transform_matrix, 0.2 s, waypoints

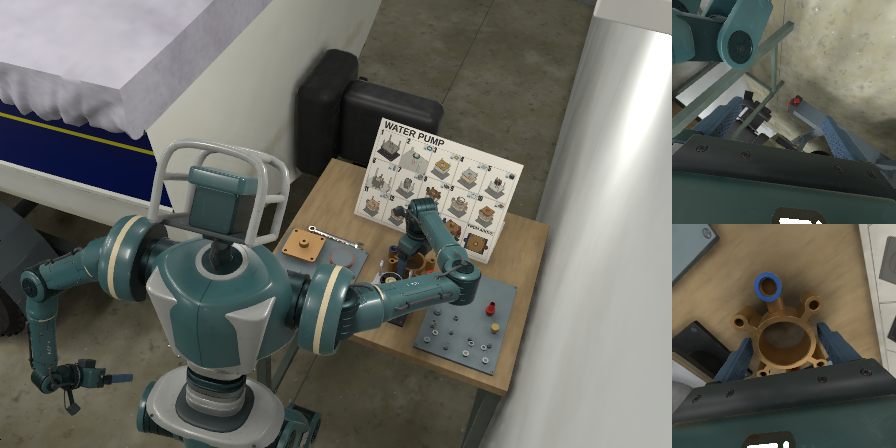R 518 -337 830, 0 0 -100, 90 -43 0, 88. L 83 390 557, 61 -46 -64, 18 87 -46, 110. Base. Camera -761 -391 2283, 67 15 -72, 27 -96 6
right matrix: 0.435 0.901 -0.002 0.518 0.901 -0.435 -0.003 -0.337 -0.004 -0.001 -1.000 0.830; gripper: 0.088
left matrix: -0.772 0.176 0.611 0.083 -0.166 0.872 -0.460 0.390 -0.614 -0.456 -0.644 0.557; gripper: 0.110
base: 0.000 0.000 0.000

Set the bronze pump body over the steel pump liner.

right matrix: 0.435 0.901 -0.002 0.519 0.901 -0.435 -0.003 -0.337 -0.004 0.000 -1.000 0.831; gripper: 0.048
left matrix: -0.772 0.176 0.611 0.082 -0.166 0.872 -0.460 0.390 -0.613 -0.457 -0.644 0.557
